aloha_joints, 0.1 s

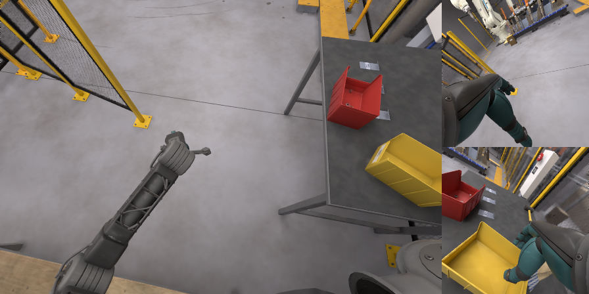R joints 34 136 -98 106 62 -5 73, 105 -781 201, 0 0 -100, 50 -87 0, 59, tips 15 9 124, 21 84 125, 4 84 125, -13 84 122. L joints 35 16 -58 100 7 -85 59, 523 1 102, 0 0 -100, -100 0 0, 96, tips 15 12 123, 21 -106 124, 4 -106 125, -13 -107 122. Torso joints 371. Base. Camera 215 -23 752, 38 -16 -91, -38 -92 0
[0.610, 0.277, -1.012, 1.746, 0.114, -1.492, 1.022, 1.00, 0.015, 0.012, 0.123, 0.021, -0.106, 0.124, 0.004, -0.106, 0.125, -0.013, -0.107, 0.122, 0.599, 2.374, -1.705, 1.846, 1.085, -0.086, 1.274, 0.62, 0.015, 0.009, 0.124, 0.021, 0.084, 0.125, 0.004, 0.084, 0.125, -0.013, 0.084, 0.122, 0.371, 0.000, 0.000, 0.000]

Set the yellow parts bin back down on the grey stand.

[0.610, 0.277, -1.011, 1.747, 0.116, -1.492, 1.022, 1.00, 0.015, 0.012, 0.123, 0.021, -0.106, 0.124, 0.004, -0.106, 0.125, -0.013, -0.107, 0.122, 0.338, 2.362, -1.633, 1.781, 1.191, 0.081, 1.323, 0.62, 0.015, 0.009, 0.124, 0.022, 0.084, 0.125, 0.004, 0.084, 0.125, -0.013, 0.085, 0.122, 0.371, 0.000, 0.000, 0.000]
